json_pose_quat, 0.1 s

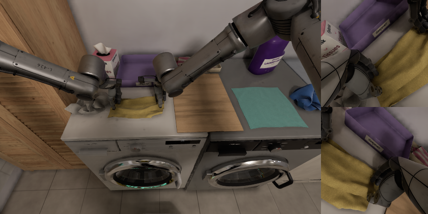R 625 6 21, -26 -2 -96, 96 9 -26, 29, tips 15 27 134, 25 71 135, 6 73 135, -11 75 132. L 613 207 21, -26 2 -97, -96 9 26, 29, tips 15 -27 134, 24 -71 135, 6 -73 135, -12 -75 131. Base. Head 0 49. Camera 132 1 552, 66 0 -75, 0 -100 0
{"right": {"position": [0.625, 0.006, 0.021], "rotation": [0.091, -0.666, -0.734, 0.097], "gripper": 0.029, "thumb": [0.015, 0.027, 0.134], "index": [0.025, 0.071, 0.135], "middle": [0.006, 0.073, 0.135], "ring": [-0.011, 0.075, 0.132]}, "left": {"position": [0.613, 0.207, 0.021], "rotation": [0.088, 0.669, -0.732, -0.097], "gripper": 0.029, "thumb": [0.015, -0.027, 0.134], "index": [0.024, -0.071, 0.135], "middle": [0.006, -0.073, 0.135], "ring": [-0.012, -0.075, 0.131]}, "base": [0.000, 0.000, 0.000], "head": [0.000, 0.851]}

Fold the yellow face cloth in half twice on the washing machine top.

{"right": {"position": [0.631, 0.007, 0.021], "rotation": [0.114, -0.663, -0.729, 0.127], "gripper": 0.024, "thumb": [0.016, 0.032, 0.134], "index": [0.025, 0.071, 0.136], "middle": [0.006, 0.073, 0.136], "ring": [-0.011, 0.070, 0.132]}, "left": {"position": [0.619, 0.206, 0.020], "rotation": [0.114, 0.665, -0.727, -0.126], "gripper": 0.024, "thumb": [0.015, -0.031, 0.134], "middle": [0.006, -0.073, 0.136], "ring": [-0.012, -0.070, 0.131]}}
